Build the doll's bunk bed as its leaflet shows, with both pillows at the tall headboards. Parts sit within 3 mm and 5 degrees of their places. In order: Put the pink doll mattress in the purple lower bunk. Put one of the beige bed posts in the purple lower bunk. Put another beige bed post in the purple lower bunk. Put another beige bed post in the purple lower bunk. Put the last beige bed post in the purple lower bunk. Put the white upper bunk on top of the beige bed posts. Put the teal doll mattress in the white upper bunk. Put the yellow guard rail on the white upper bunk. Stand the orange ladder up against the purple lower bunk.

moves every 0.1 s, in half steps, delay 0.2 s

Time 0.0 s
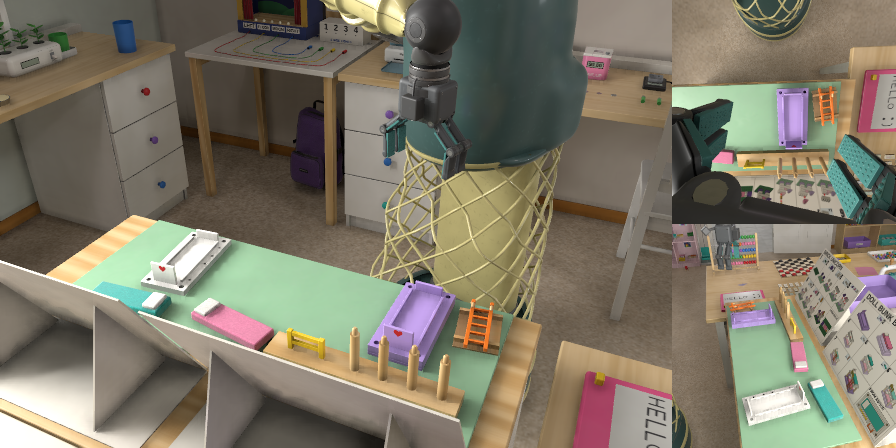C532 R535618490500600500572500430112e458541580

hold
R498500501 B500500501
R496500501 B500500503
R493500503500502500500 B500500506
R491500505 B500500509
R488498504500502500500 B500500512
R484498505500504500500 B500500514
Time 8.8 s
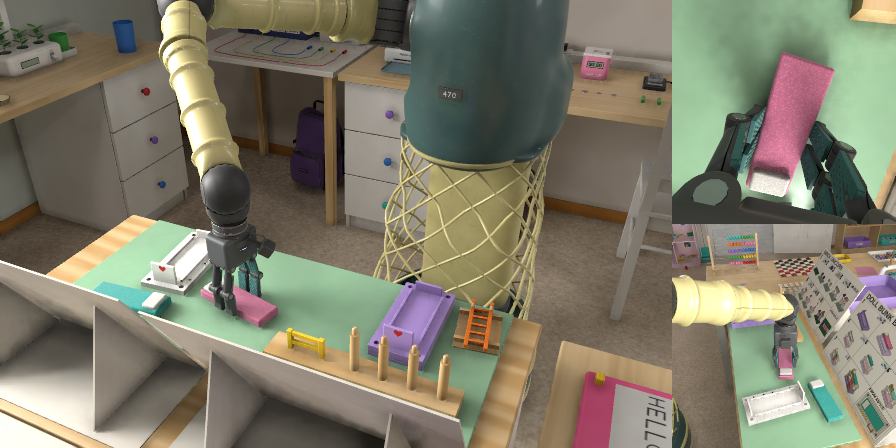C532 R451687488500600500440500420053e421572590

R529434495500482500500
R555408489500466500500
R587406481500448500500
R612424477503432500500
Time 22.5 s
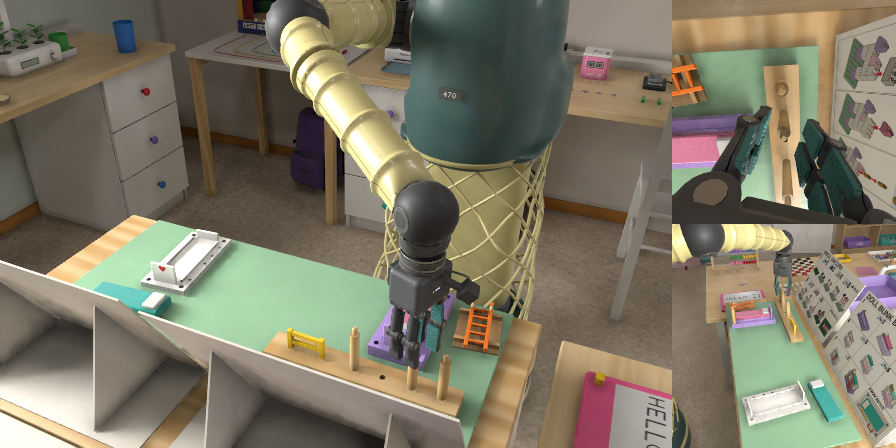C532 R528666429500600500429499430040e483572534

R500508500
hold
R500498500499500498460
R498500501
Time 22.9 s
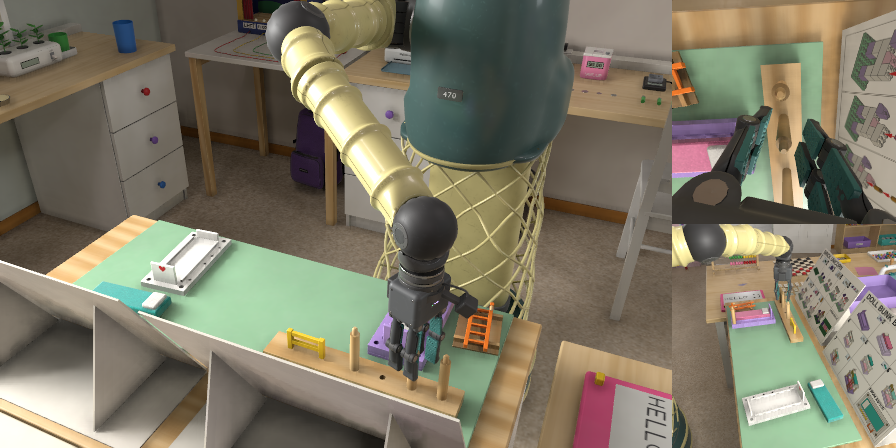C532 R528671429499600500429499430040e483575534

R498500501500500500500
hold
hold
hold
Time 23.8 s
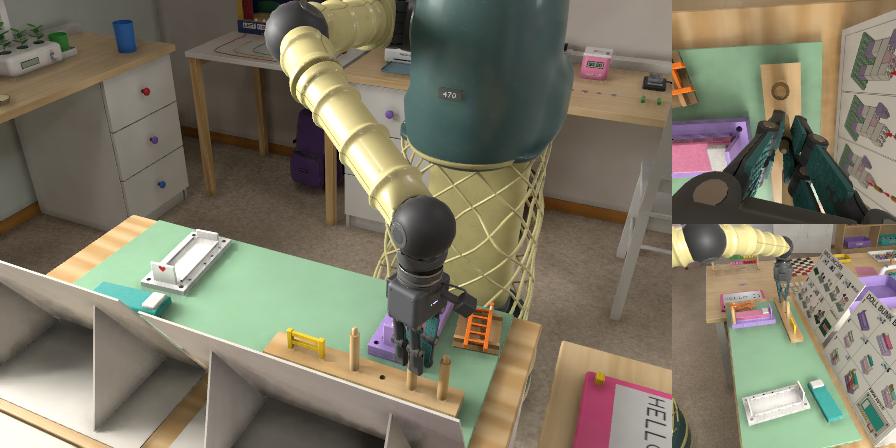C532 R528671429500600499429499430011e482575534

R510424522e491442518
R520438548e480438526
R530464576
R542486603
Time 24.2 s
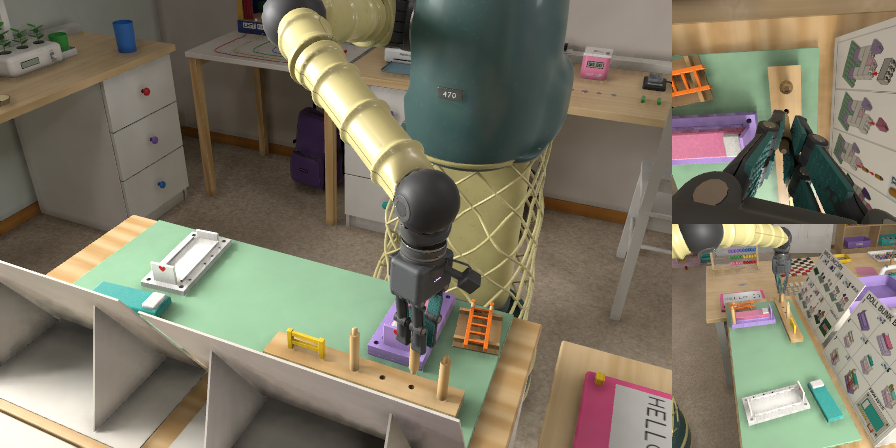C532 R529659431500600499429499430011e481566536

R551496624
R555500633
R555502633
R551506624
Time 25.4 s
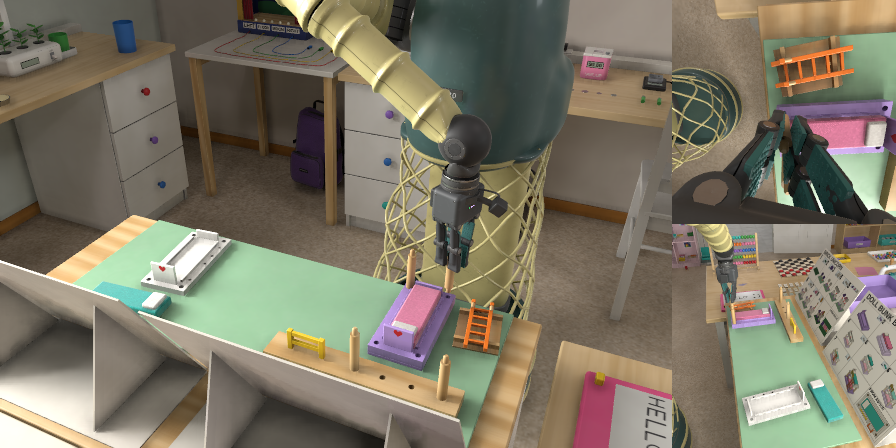C532 R552665486500600499429500430011e471545550

hold
hold
R500504500
R500510497
R500512497
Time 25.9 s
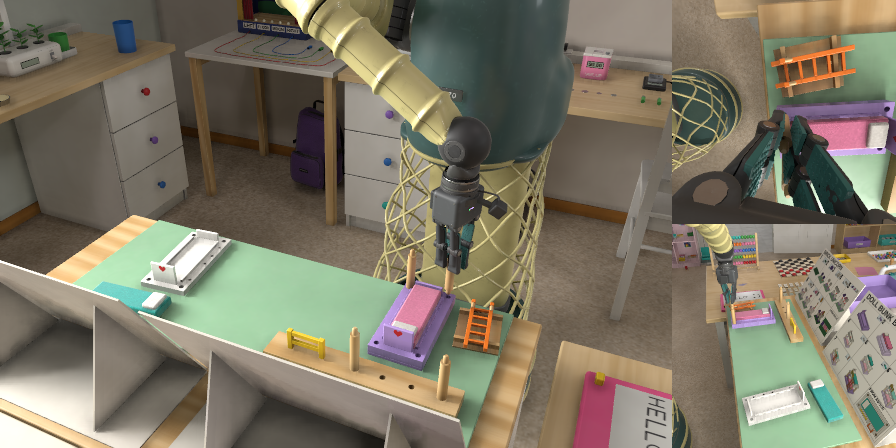C532 R552665486500600499429500430011e471545550

R500510500
R501510502
R500512500
R499512498
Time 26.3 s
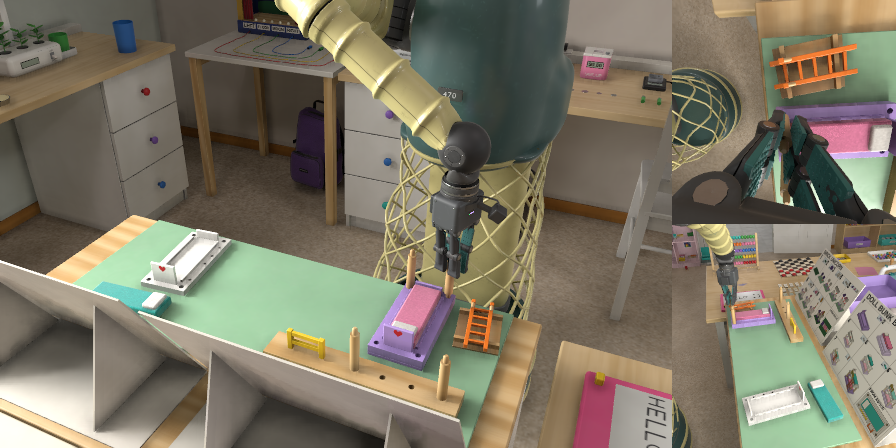C532 R552667486500600500429500430011e471546549

R500510500
R500508500
hold
R500502500
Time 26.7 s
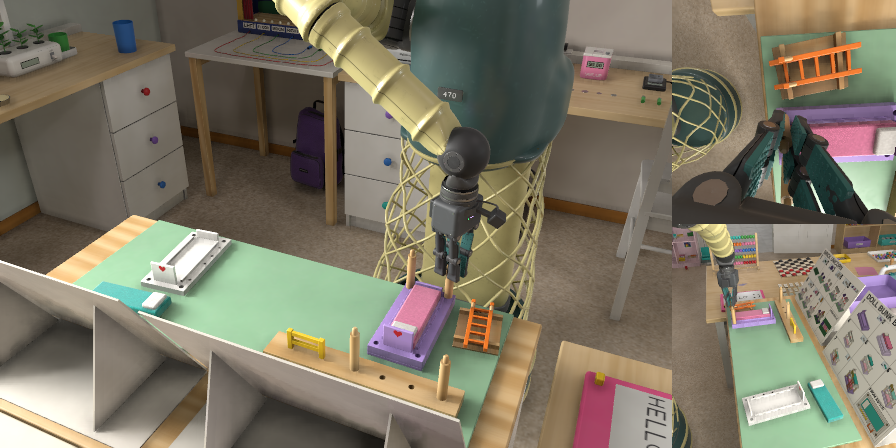C532 R552670486500600500429500430011e471548548

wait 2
R500502500500500500525
hold
R500500500
hold
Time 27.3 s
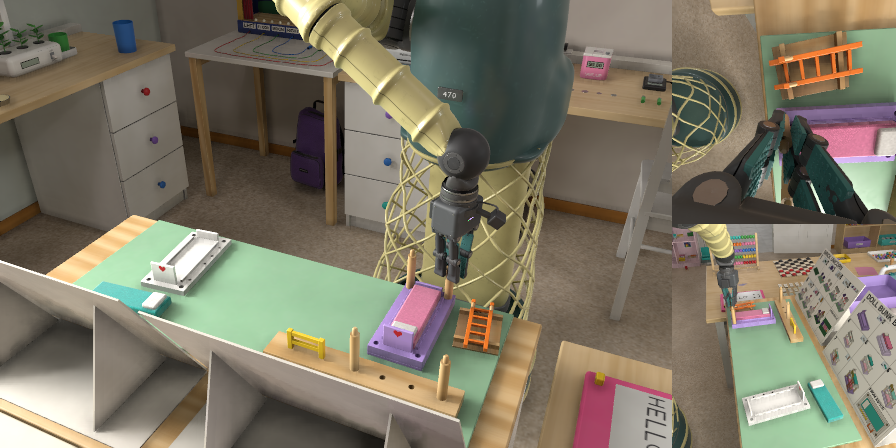C532 R552670486500600499429500430012e472548548

hold
hold
R500494500
R500482500
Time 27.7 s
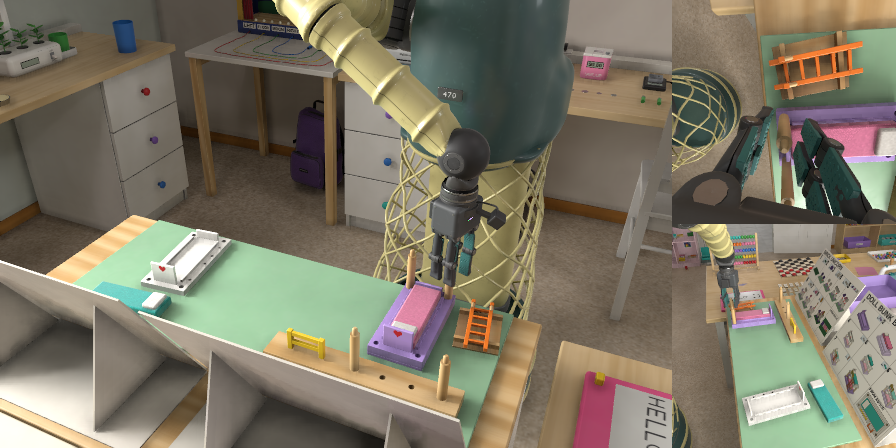C532 R552670486500600499429500430036e471548548

R499460498
R497432497
R487424487500504500500
R471440470500508500500
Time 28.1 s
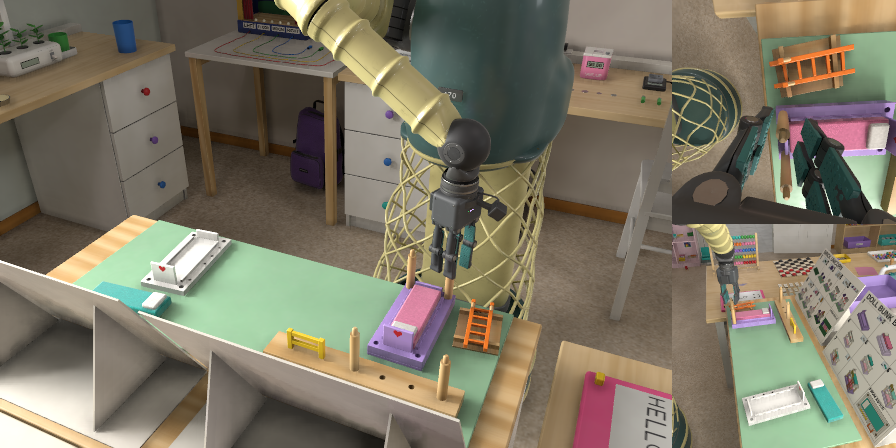C532 R551664486500600499429500430036e471545550

R449466449503510500504
R428488427503516500500
R413498411500520500500
R405500404500520500500
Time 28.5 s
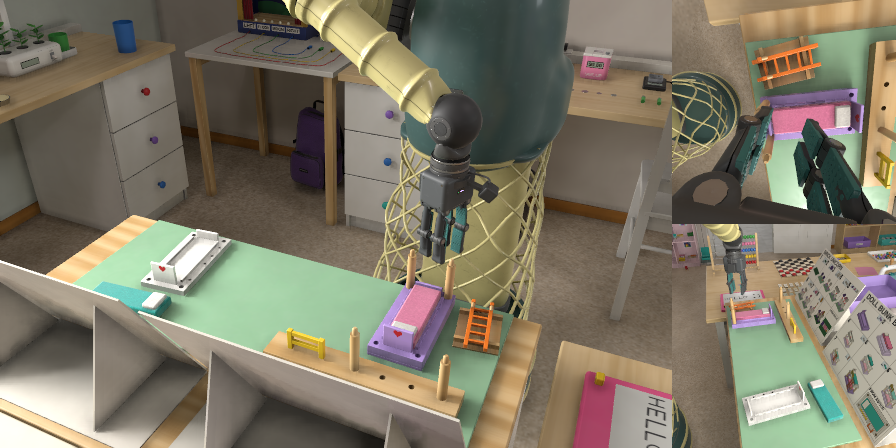C532 R543653477500600500424500435040e467541554

R401500403498520501500
R400502401498522501500e502532483
R409510409498520501500
R426526424498516501500
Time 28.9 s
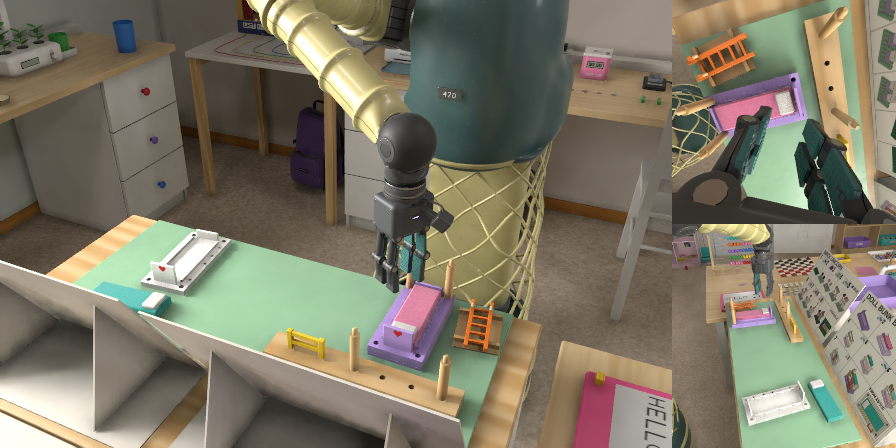C532 R522653456500600501415501447040e464549552

R444534443498512501500
R466524464497508503500
R483512483497504503500
hold
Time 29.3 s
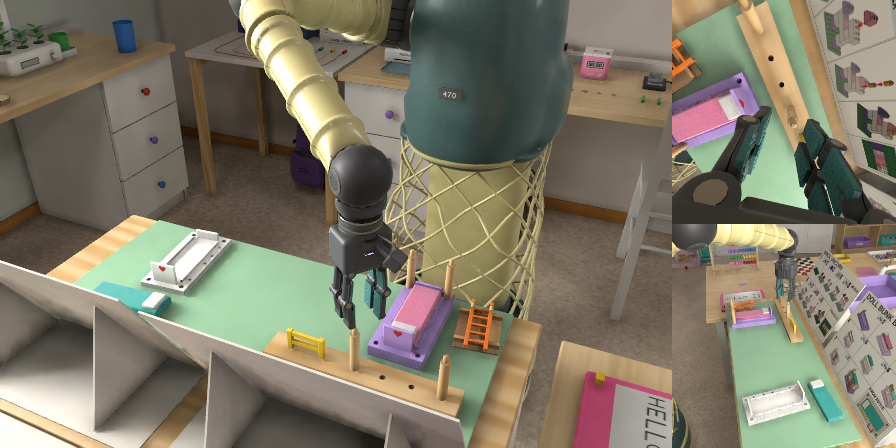C532 R506658441501600501410501457040e465559547

hold
hold
R502510499
R502520499
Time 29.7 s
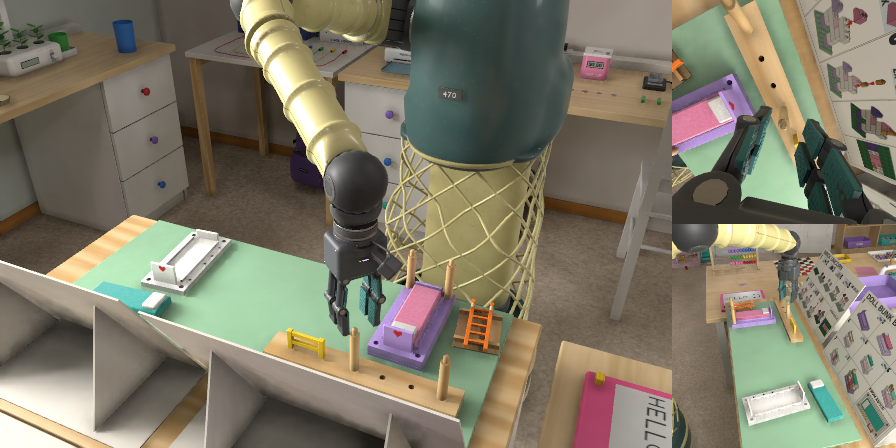C532 R505659440500600500409500458040e466561546

R502528499
R502530499
R500532500
R500534500
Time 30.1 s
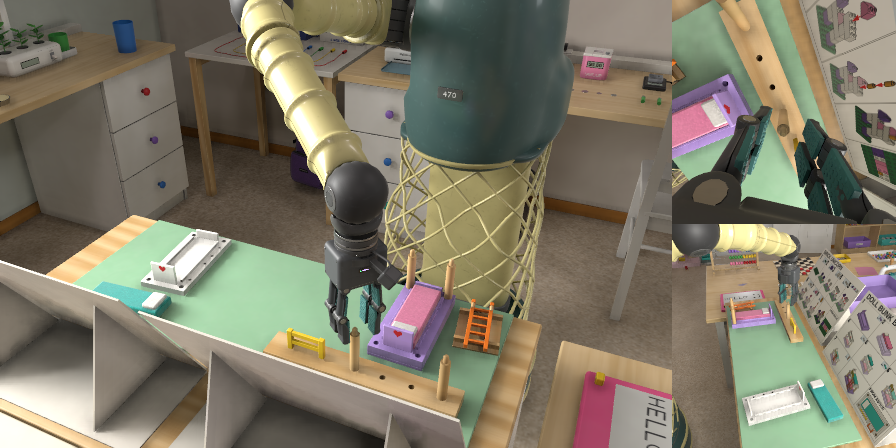C532 R505663440500600500409500458040e466563545

R500530500
R501520502
R501508502
hold
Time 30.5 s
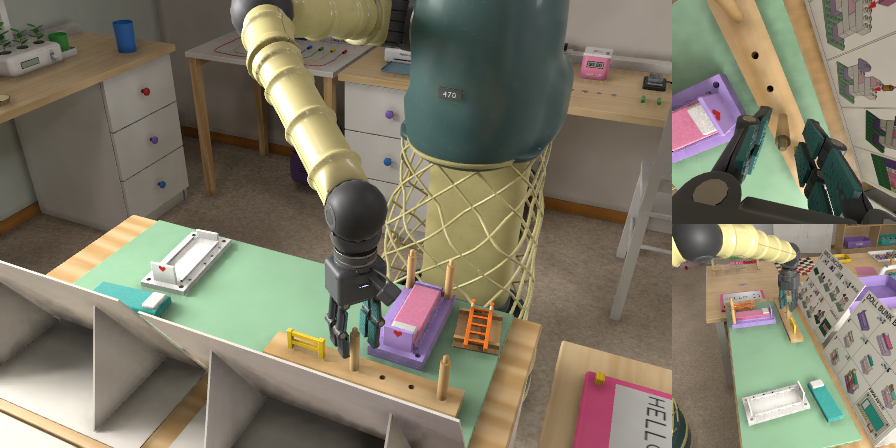C532 R505670440500600500409500458040e466567544

R500500500498500501460
hold
hold
hold
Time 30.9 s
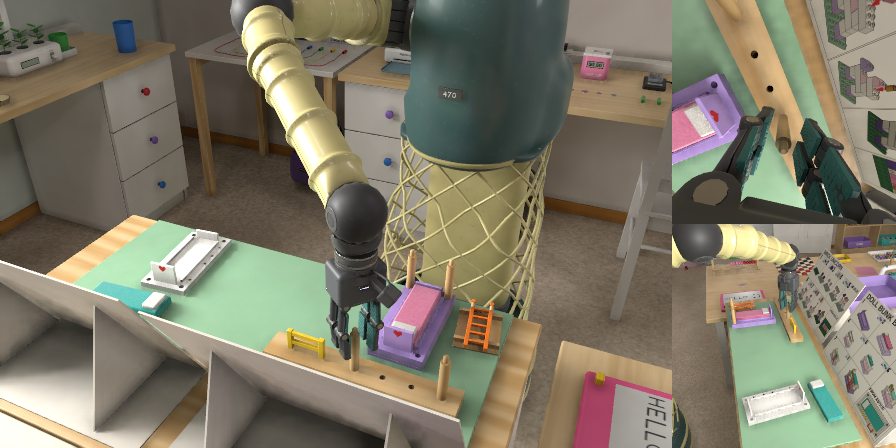C532 R505671440499600499409499458026e466567544

hold
hold
R502482499
R503462503
R510432515
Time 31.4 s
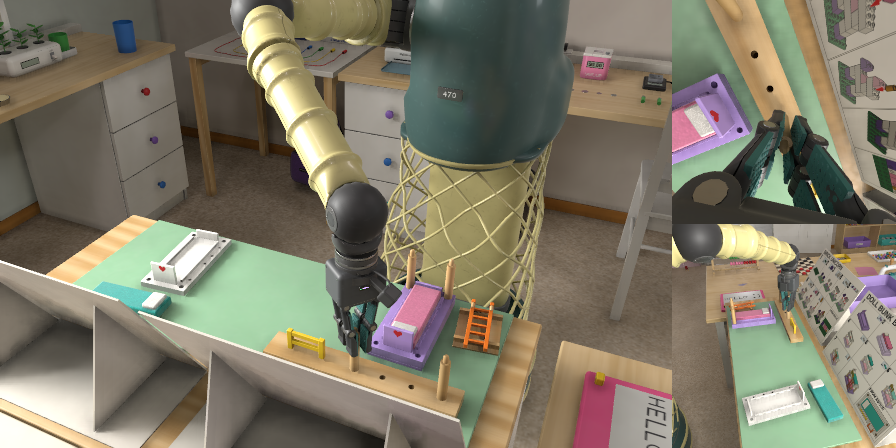C532 R505671440499600499409499458011e466567544

R522414531
R537432552
R547474568502500499500e489452527
R538524554e494482512
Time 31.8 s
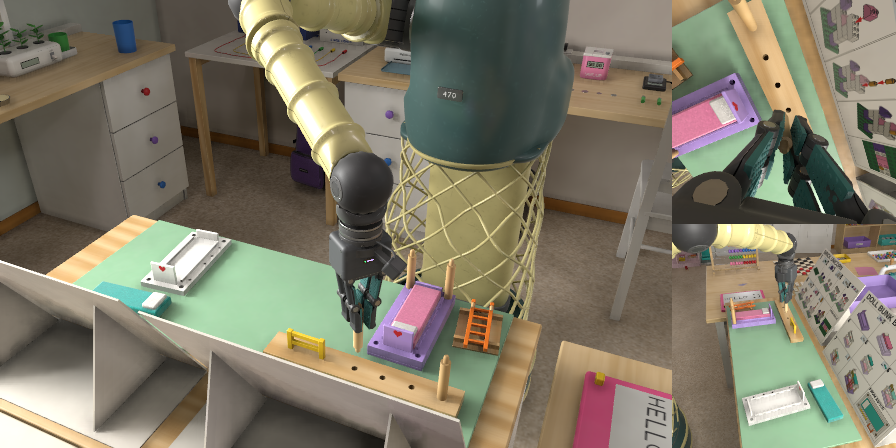C532 R508658443499600499409499458011e465558548

R521556529
R509558511
R503538503
R501516502
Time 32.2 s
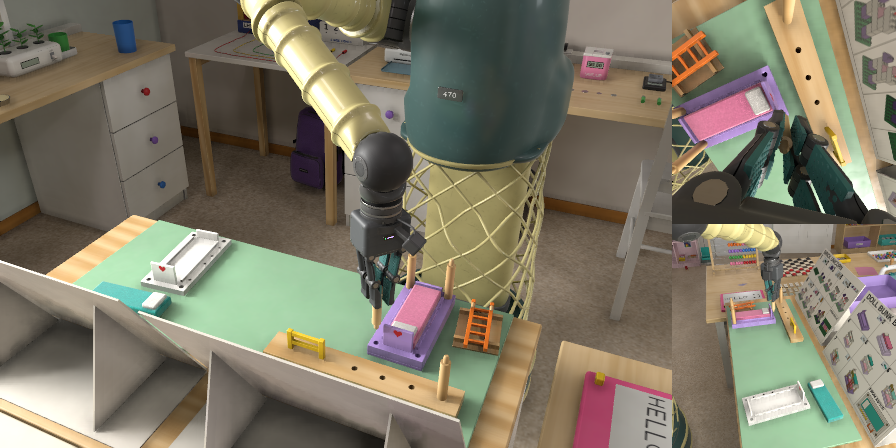C532 R515660454500600499409499458011e463553551

hold
hold
R498502501
R498504504
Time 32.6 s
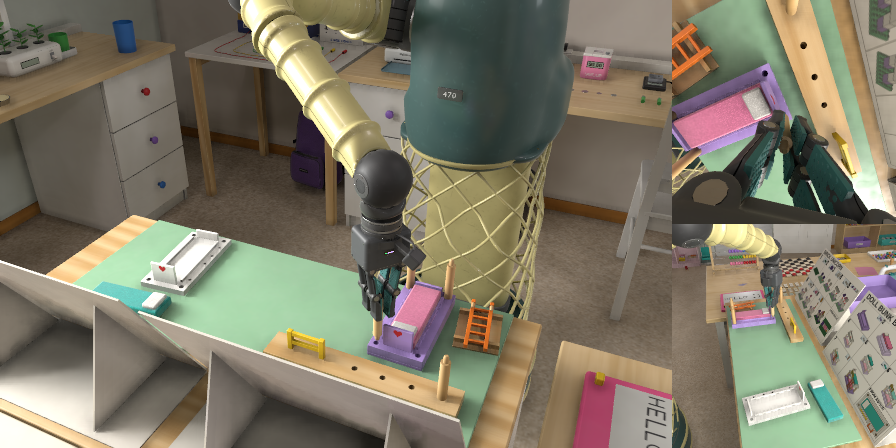C532 R516665454500600499409500458011e463556550

R500506503
R500510500
R500512500
R500512500
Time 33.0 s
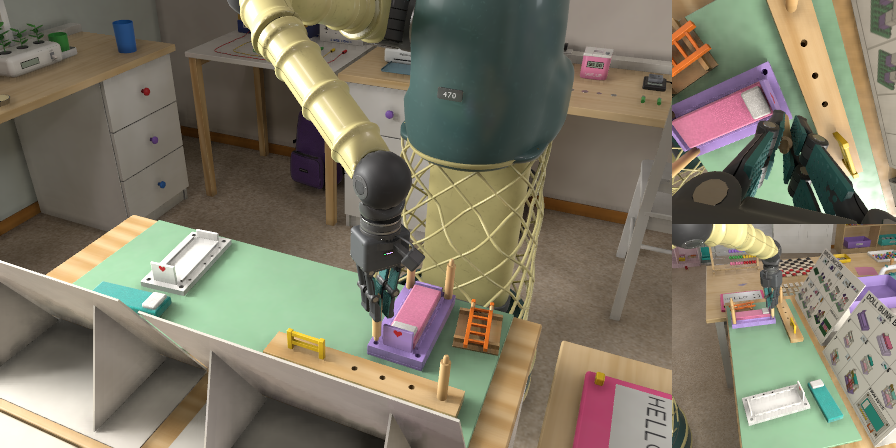C532 R515666455500600499409500458011e463556550

R501510502
R502510499
R502512499
R500510500
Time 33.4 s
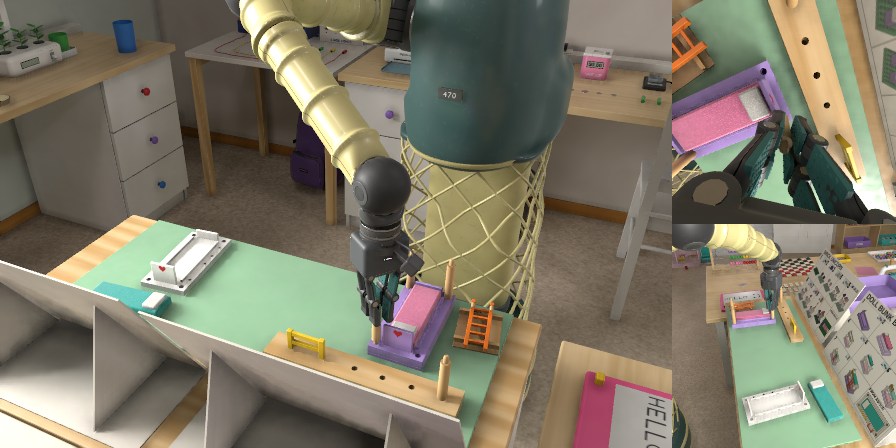C532 R515669455500600499409500458011e463558549

R500506500
hold
hold
R500502500500500500525
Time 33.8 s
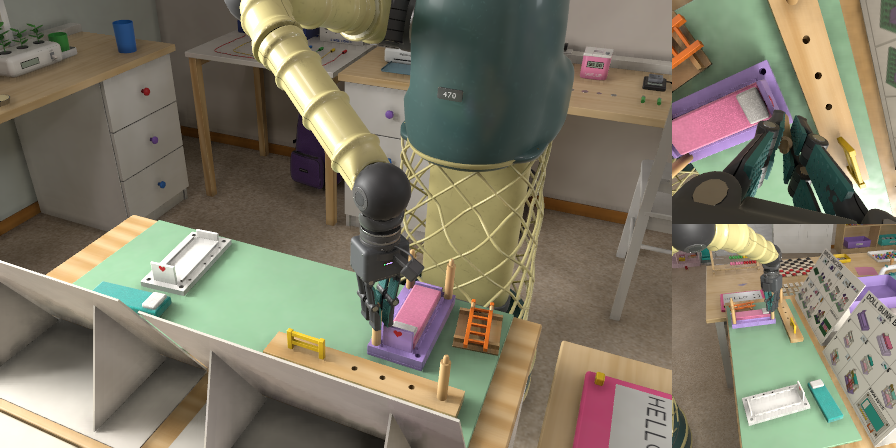C532 R515671455500600499409500458011e463559549

hold
hold
hold
R500494500
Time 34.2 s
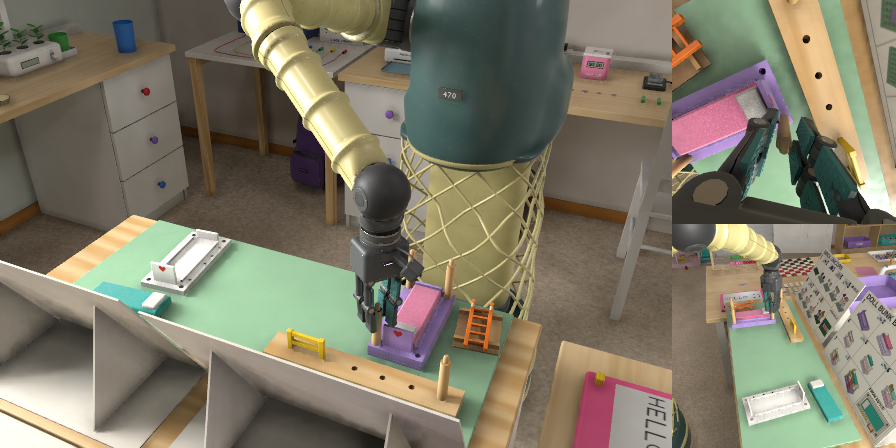C532 R515671455500600499409500458036e463559549

R500484500
R502468499
R508440494
R516424482
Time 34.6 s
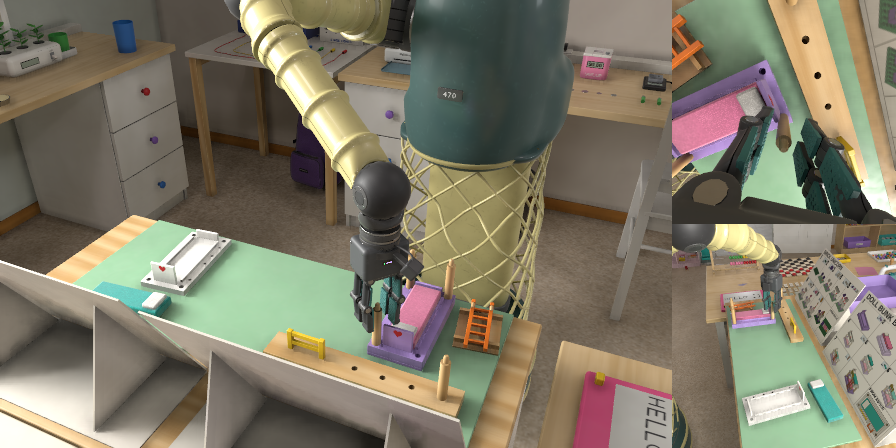C532 R515669455500600499409500458036e463558549

R531434459
R553456435503500500504
R569484411
R577504402500500500500
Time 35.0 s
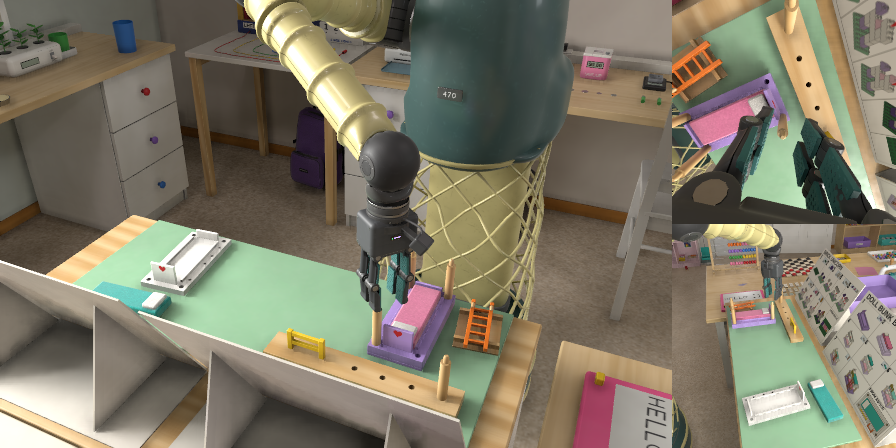C532 R519655450500600499409500458036e466553549

R569524411
R556532429
R536526456e557534469
R520514477
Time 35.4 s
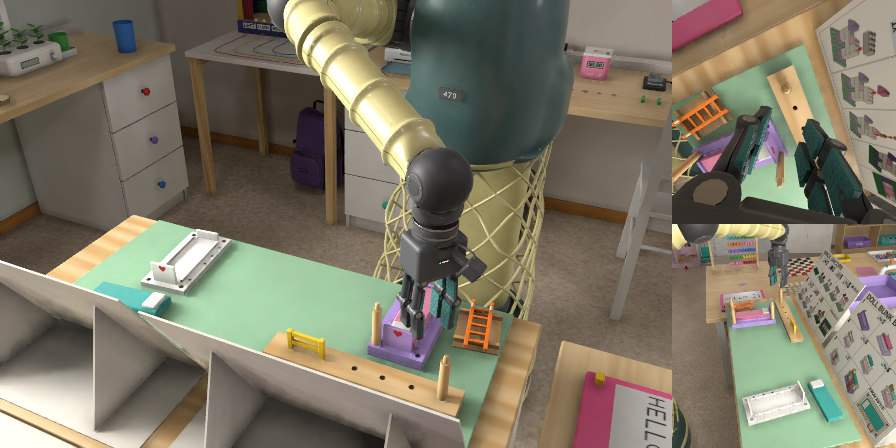C532 R534655430500600501409500458040e486563535

hold
R502502499
hold
hold
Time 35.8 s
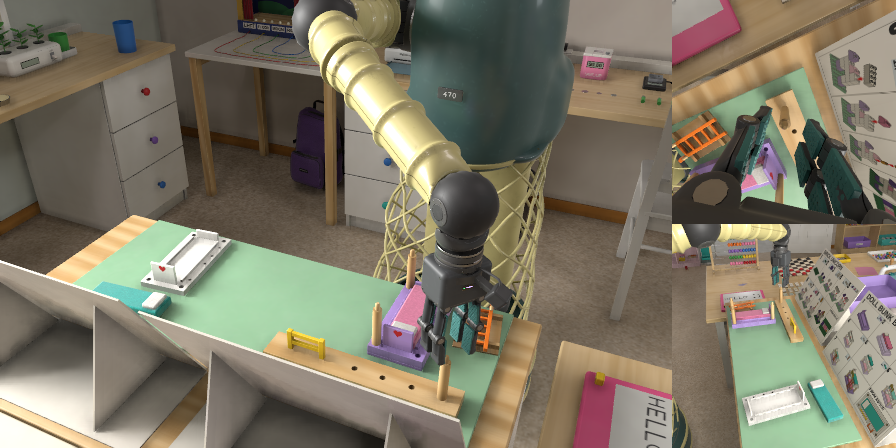C532 R539659424500600500409500458040e495569530

hold
hold
R498500501
R498500501
R498500501
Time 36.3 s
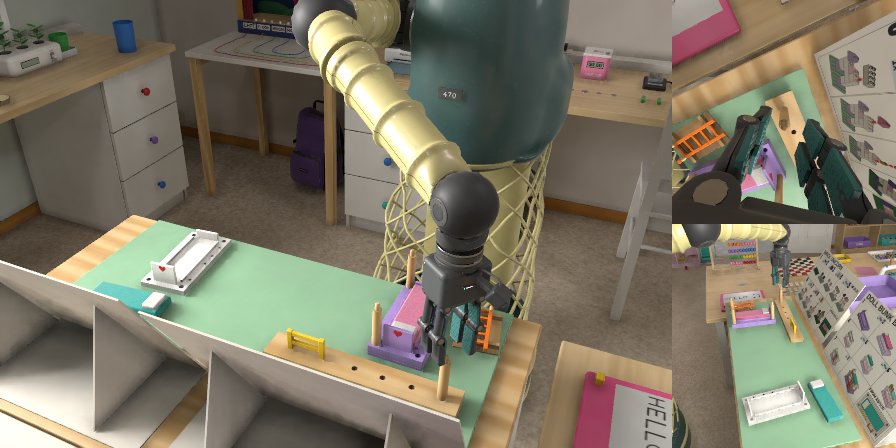C532 R539659424500600500409500458040e495568530

hold
hold
R502508499
R503516497
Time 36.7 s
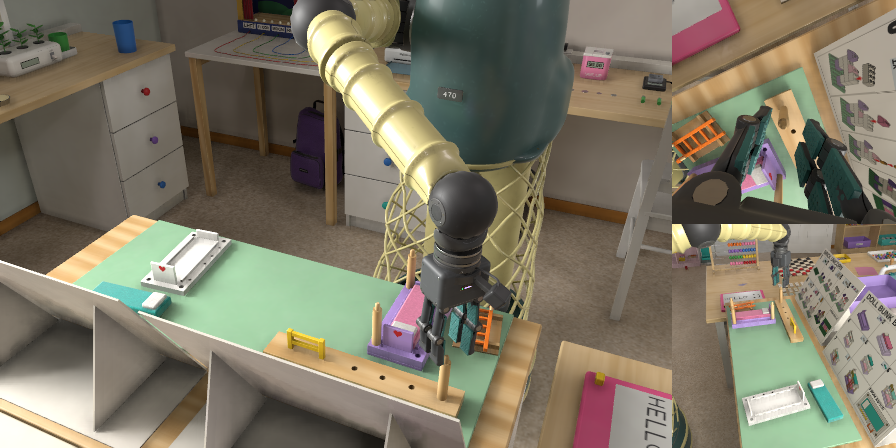C532 R539659424500600500409500458040e494568531

R502524499
R500530500
R500534500
R500536500
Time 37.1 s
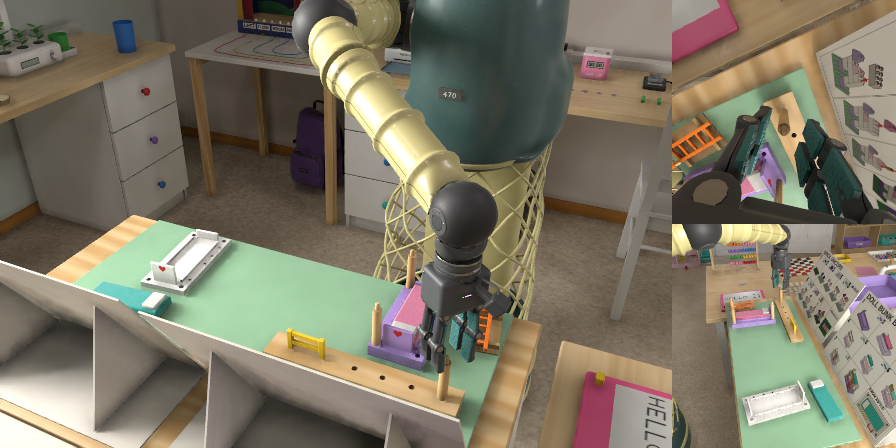C532 R539663423500600500409500458040e495571530

R500530500
R500518500
R500506500
hold
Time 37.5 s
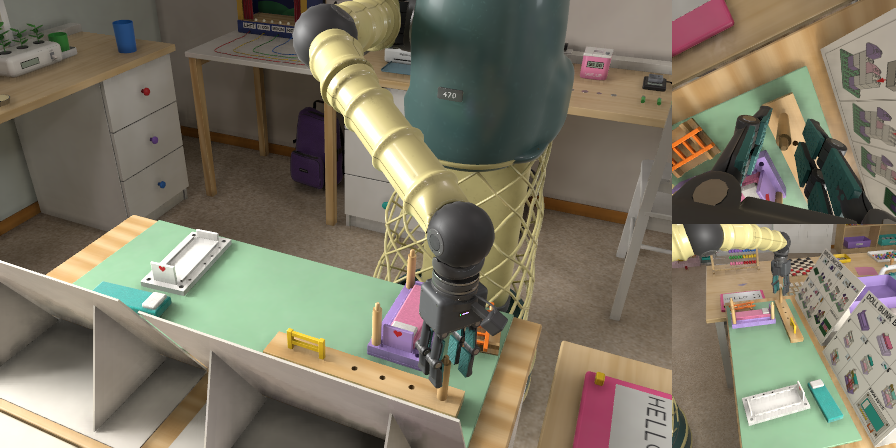C532 R539670423500600500409500458040e495575529

R501500502500498500460
hold
R500500500500500500500
hold
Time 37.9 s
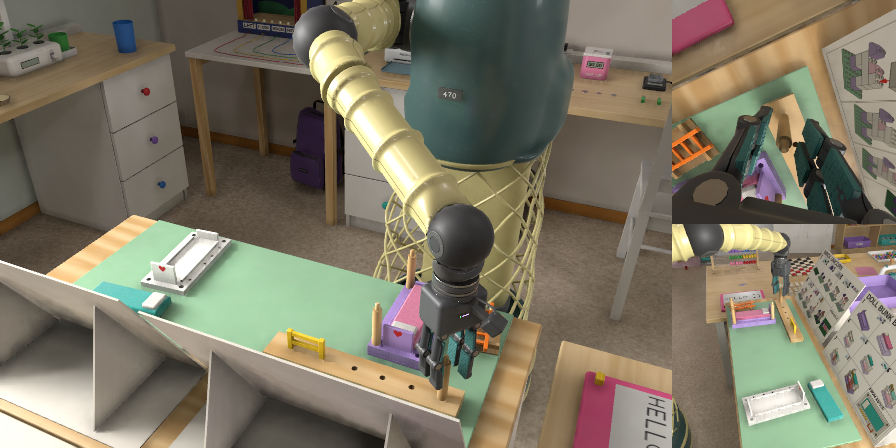C532 R539671423500600500409500458032e495576529

hold
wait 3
R500482500
R500464503
R496452514
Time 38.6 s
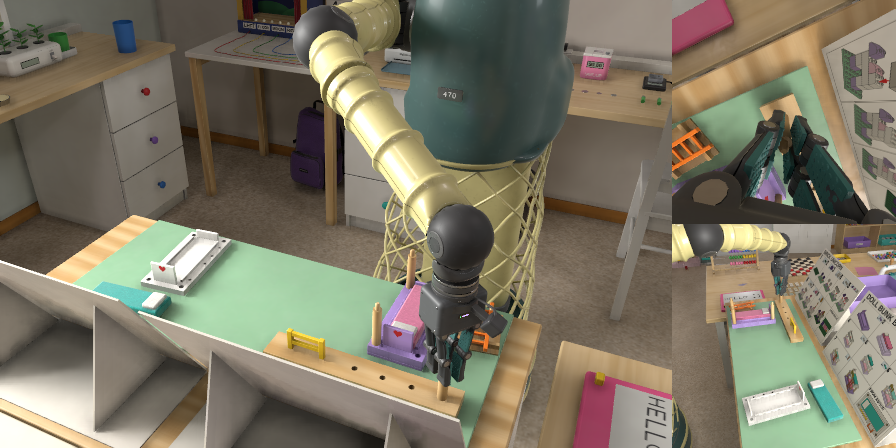C532 R539671423500600500409500458011e495576529

R491452533
R482468563
R473488591e428438545
R473504588
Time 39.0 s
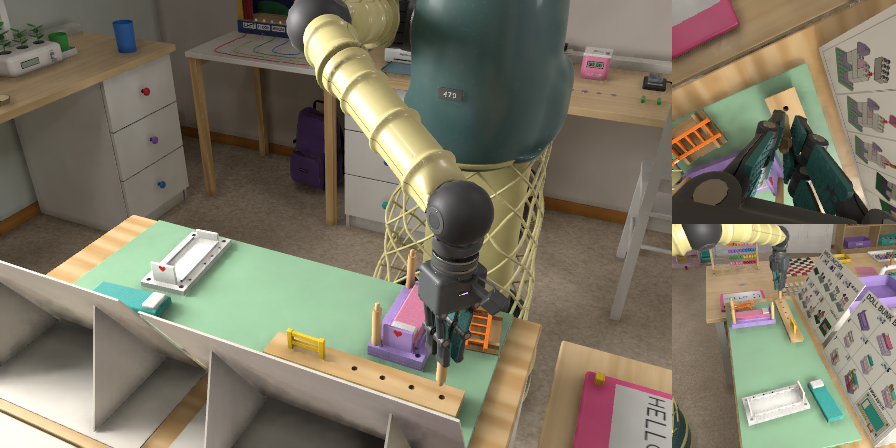C532 R538662427500600499409499458011e491568532

R480512570
R490522539
R496526514
R500518503
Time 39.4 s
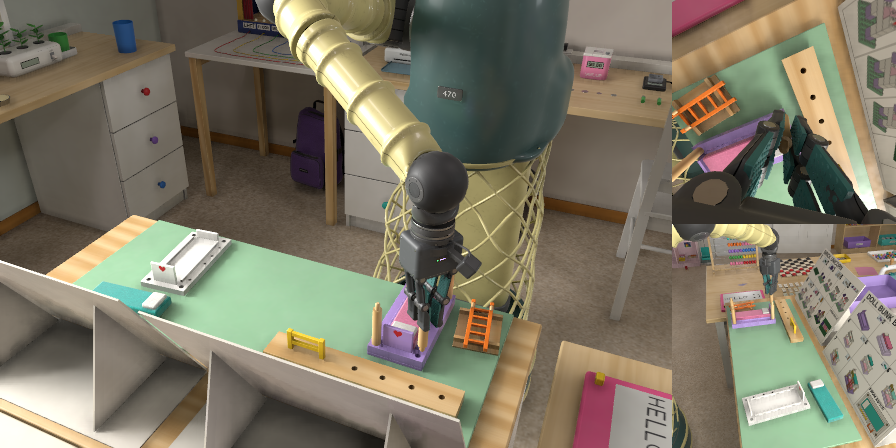C532 R533661444500600499409499458011e477557541

hold
hold
hold
R500502500
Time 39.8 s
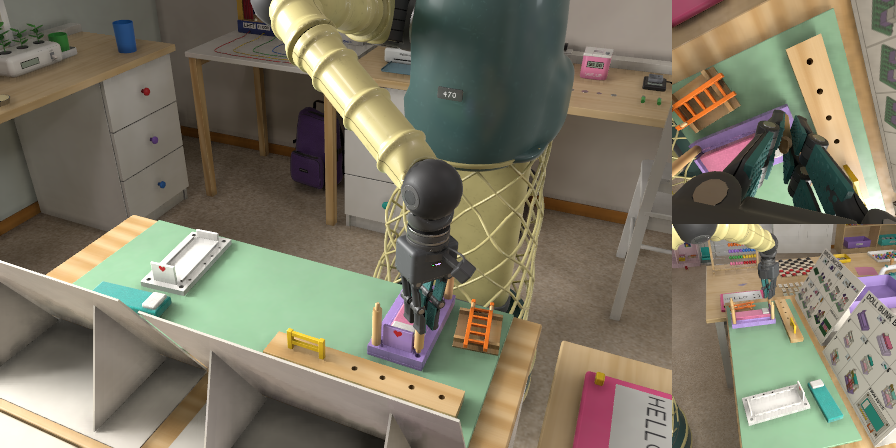C532 R532665446500600500409500458011e476559541

R501506502
R501508502
R500510500
R500512500
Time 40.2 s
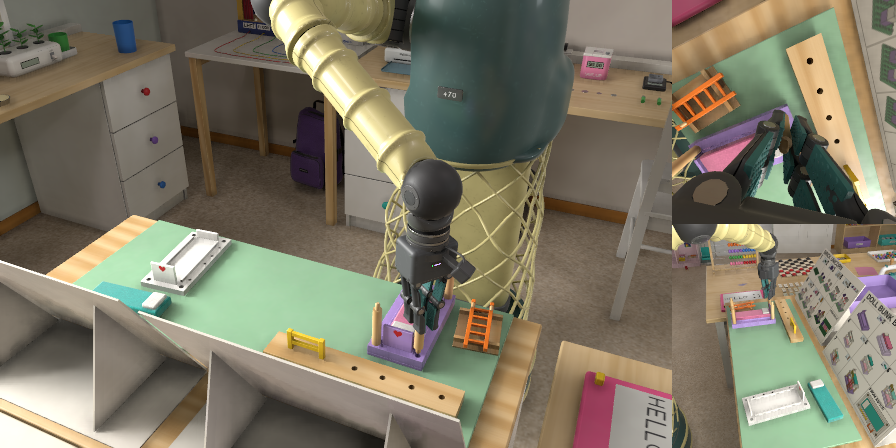C532 R532666446500600500409500458011e476559541

R500512500
R501510502
R501510502
R500512500
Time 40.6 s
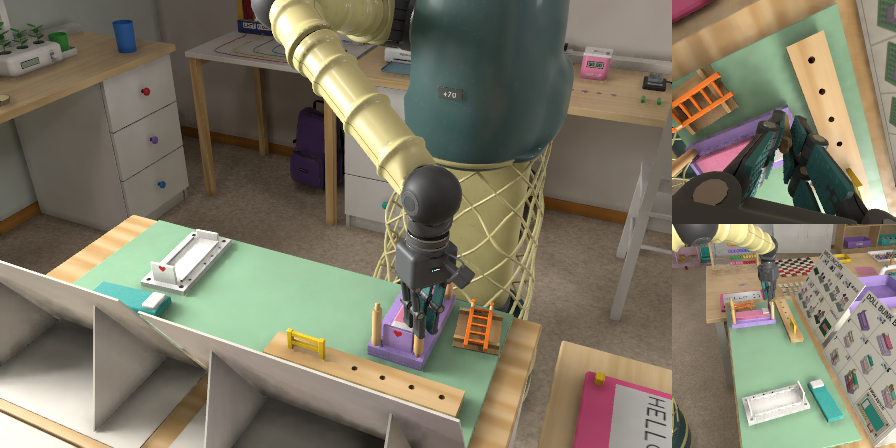C532 R532668446500600500409500458011e476560540

R500510500
R500506500
hold
hold
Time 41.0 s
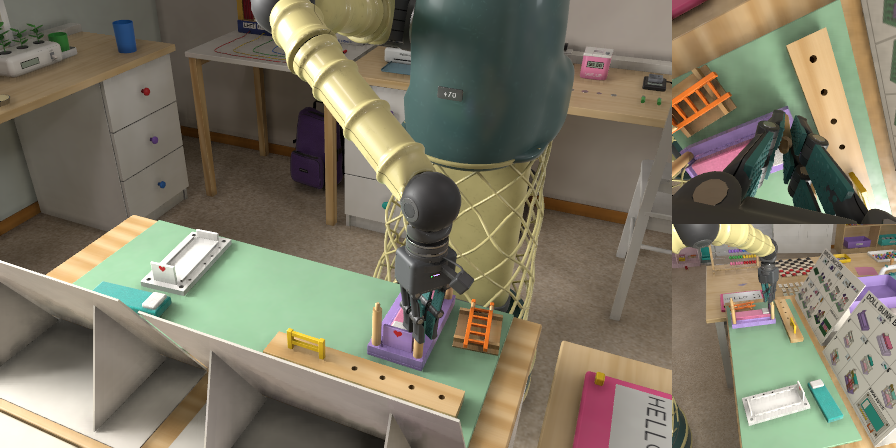C532 R532670446500600500409500458011e476562540

R500500500
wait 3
R500500500500500500525
hold
hold
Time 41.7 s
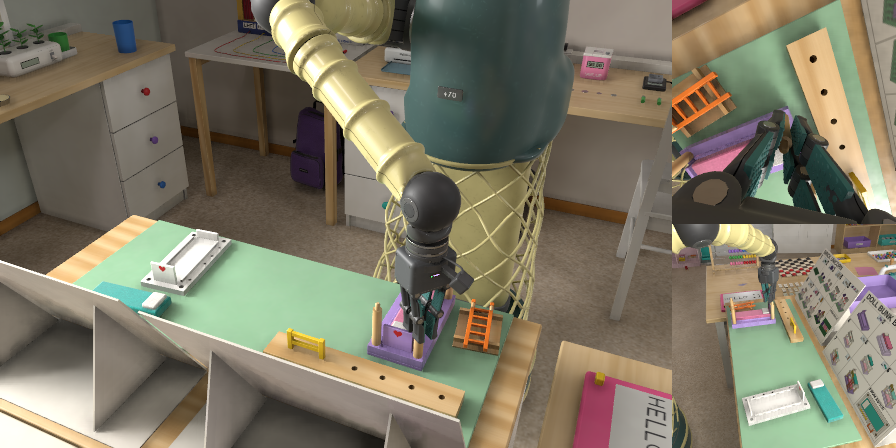C532 R532670446500600500409500458011e476562540

hold
R503500500
hold
R500496500
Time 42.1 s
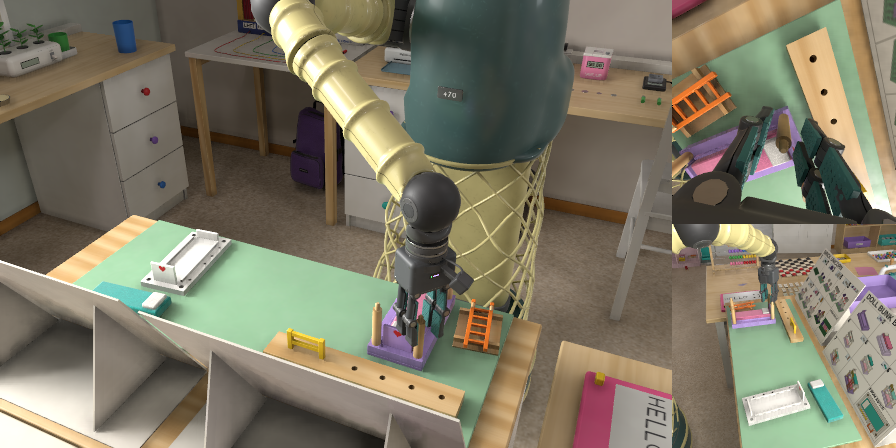C532 R532670446500600500409500458036e476562540

R500486500
R500470500
R500446503
R494434505500502500500
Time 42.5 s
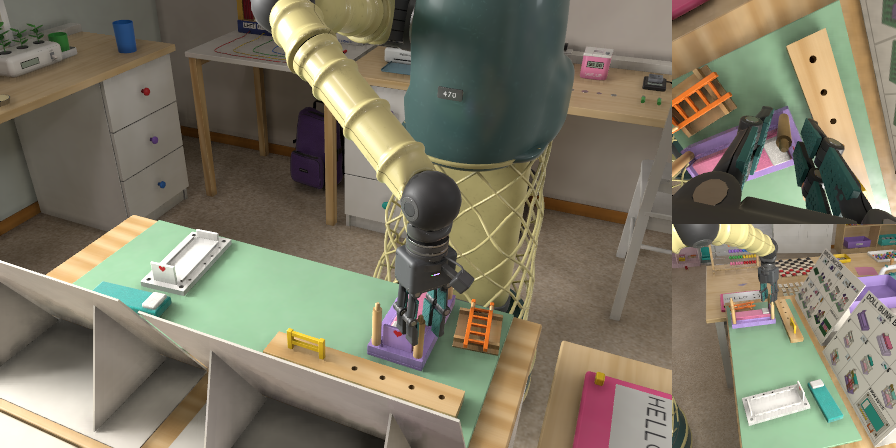C532 R532669446500600500409500458036e476561540

R482440512500504500500
R465458523500506500500
R445478537501510502500
R429494549501514502500
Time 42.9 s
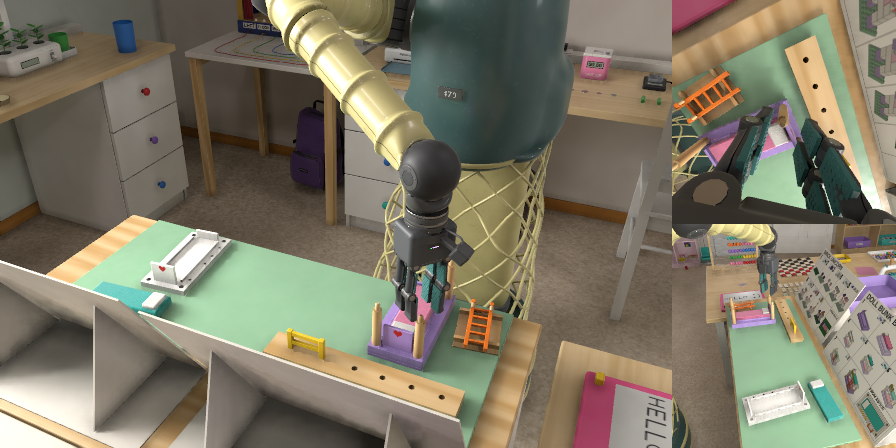C532 R531657448500600499409500459036e474554544

R416498558500518500500
R406498562502520499500e432474562
R405500564502518499500e435476565
R403500565500518500540
